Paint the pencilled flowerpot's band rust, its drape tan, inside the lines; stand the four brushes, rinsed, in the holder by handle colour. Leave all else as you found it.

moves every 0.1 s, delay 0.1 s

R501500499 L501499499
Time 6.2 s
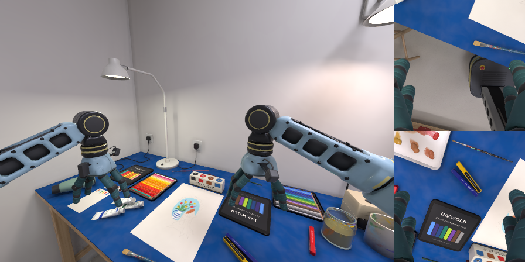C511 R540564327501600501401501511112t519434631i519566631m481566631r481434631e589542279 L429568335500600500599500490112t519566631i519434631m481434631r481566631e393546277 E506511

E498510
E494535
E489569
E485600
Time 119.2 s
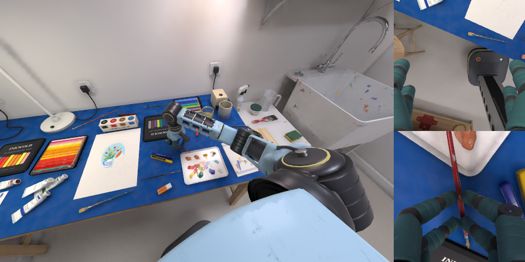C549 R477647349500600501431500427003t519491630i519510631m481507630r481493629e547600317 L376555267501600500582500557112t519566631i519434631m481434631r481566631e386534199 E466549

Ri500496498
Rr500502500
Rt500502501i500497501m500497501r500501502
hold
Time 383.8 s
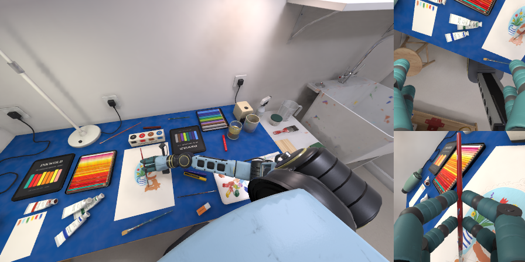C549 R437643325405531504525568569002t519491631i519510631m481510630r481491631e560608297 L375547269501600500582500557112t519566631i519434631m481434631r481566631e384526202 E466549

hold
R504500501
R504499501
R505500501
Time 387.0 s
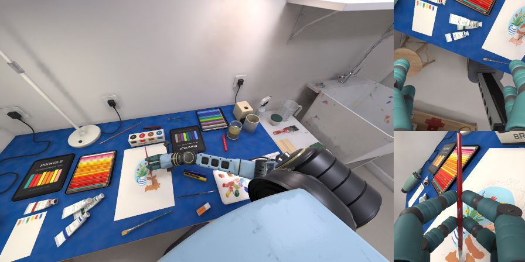C549 R442643328405531504525568569002t519491631i519510631m481510630r481491631e563607298 L375547269501600500582500557112t519566631i519434631m481434631r481566631e384526202 E466549

R497499497
R497499498
R497499499
R497499500
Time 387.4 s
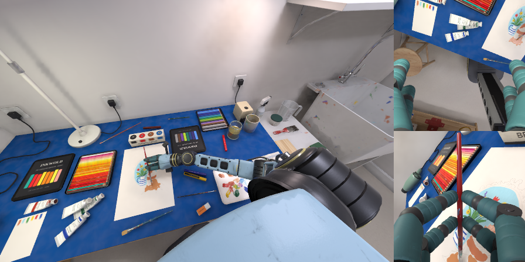C549 R440643327405531504525568569002t519491631i519510631m481510630r481491631e562608298 L375547269501600500582500557112t519566631i519434631m481434631r481566631e384526202 E466549

R497499500
R496499499
R496499498
R497499498
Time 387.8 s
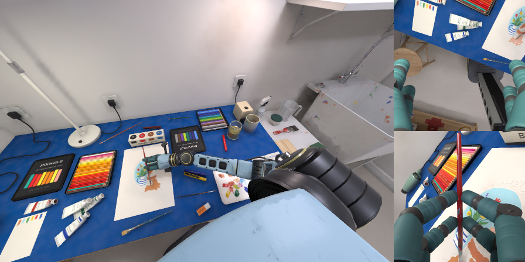C549 R439643327405531504525568569002t519491631i519510631m481510630r481491631e561608298 L375547269501600500582500557112t519566631i519434631m481434631r481566631e384526202 E466549

hold
hold
hold
R500498499
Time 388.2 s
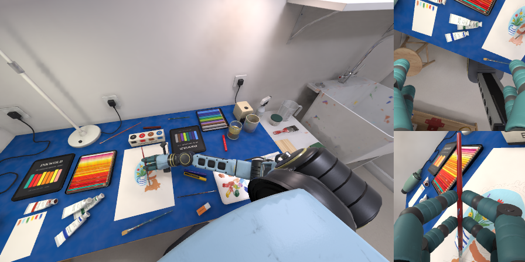C549 R438643327405531504525568569002t519491631i519510631m481510630r481491631e561608298 L375547269501600500582500557112t519566631i519434631m481434631r481566631e384526202 E466549

hold
R500497499
R501497500
R504496500
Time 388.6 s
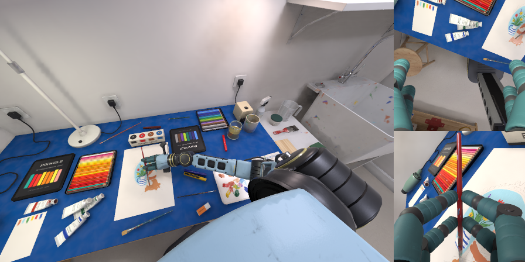C549 R438642326405531504525568569002t519491631i519509631m481510630r481491631e561608298 L375547269501600500582500557112t519566631i519434631m481434631r481566631e384526202 E466549

R508495501
R513493501
R519491501
R524490502
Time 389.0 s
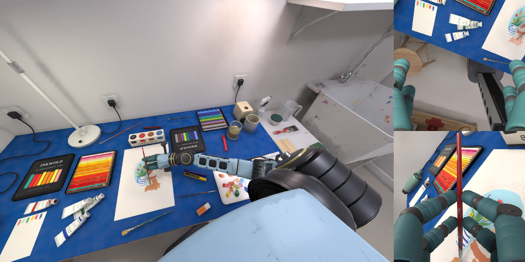C549 R441641327405531504526568569002t519491631i519509631m481510630r481491631e564607298 L375547269501600500582500557112t519566631i519434631m481434631r481566631e384526202 E466549

R528490502
R529492502t500504499m500495499
R530492502
R530494503
